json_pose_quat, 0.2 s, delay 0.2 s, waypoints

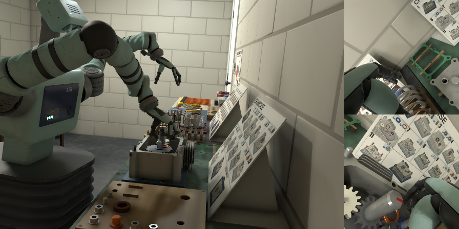R 458 72 969, 1 0 -100, 98 -19 1, 27, tips 13 12 90, 13 67 91, 5 37 62. L 352 424 1132, 0 0 -100, -99 -16 0, 81, tips 13 10 103, 18 -89 104, 3 -90 105. Camera 741 -872 1241, -26 95 -18, 96 28 6
{"right": {"position": [0.458, 0.072, 0.969], "rotation": [0.002, 0.771, 0.637, 0.003], "gripper": 0.027, "thumb": [0.013, 0.012, 0.090], "index": [0.013, 0.067, 0.091], "middle": [0.005, 0.037, 0.062]}, "left": {"position": [0.352, 0.424, 1.132], "rotation": [0.001, 0.760, -0.649, 0.001], "gripper": 0.081, "thumb": [0.013, 0.010, 0.103], "index": [0.018, -0.089, 0.104], "middle": [0.003, -0.090, 0.105]}}

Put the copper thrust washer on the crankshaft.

{"right": {"position": [0.457, 0.072, 0.955], "index": [0.013, 0.066, 0.091]}, "left": {"rotation": [0.000, 0.761, -0.649, 0.001]}}
